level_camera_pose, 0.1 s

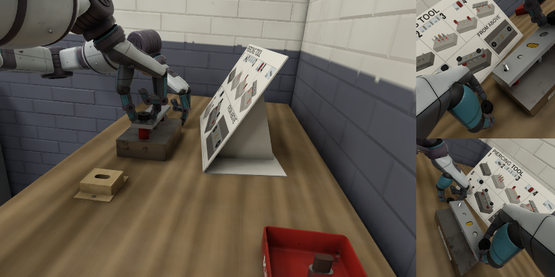R -139 199 656, 0 100 0, 88 0 47, 14, tips 21 34 153, 23 81 155, 9 55 93. L -94 283 891, 0 100 0, -94 0 35, 23, tips 22 -28 153, 22 -88 154, 8 -55 93. Base. Camera 308, 2 36 93, 100 -7 0
R465550414500600500588500547014t500500500i500500500m500500500 L476571473500600500406500535023t500500500i500500500m500500500 B500500500

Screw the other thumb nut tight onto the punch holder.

R465550414500600500588500547000t503524492i505475491m500499497 Lm500501500
